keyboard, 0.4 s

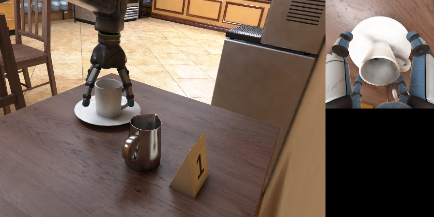R -126 339 714, 0 100 0, 83 0 -56, 150, tips 0 -86 147, 86 0 146, 0 86 146, -86 0 146. Camera 411, 5 46 88, 99 -11 0

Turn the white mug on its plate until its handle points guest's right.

> x28 thumb 0 13 0 index -18 0 0 middle 0 -18 0 ring 17 0 0
